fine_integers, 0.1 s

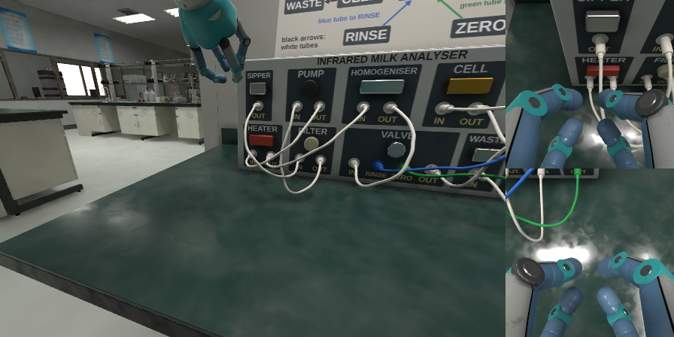R 449 -368 224, 57 0 -82, -57 -71 -40, 22, tips 0 -18 123, 18 0 123, 0 18 123, -18 0 123. L 554 207 242, 77 1 -64, 45 -71 54, 23, tips 0 18 123, 17 0 123, 0 -18 123, -18 0 123. Base. Head 19 19. Camera 166 30 197, 89 31 -33, 33 -95 0
44874,-36823,22419,-25870,10594,-8138,2211,0,-1775,12312,1798,0,12285,0,1775,12301,-1790,0,12314,55382,20737,24180,23855,9918,11270,2265,0,1794,12326,1728,0,12284,0,-1811,12306,-1787,0,12295,0,0,0,3310,3306

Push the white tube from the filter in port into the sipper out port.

44842,-36837,22421,-25866,10593,-8147,2258,0,-1784,12312,1809,0,12282,0,1765,12304,-1758,0,12301,52412,22127,25267,24118,10046,10848,2266,0,1802,12326,1712,0,12352,0,-1800,12309,-1798,0,12292,-3,0,-1,3308,3306
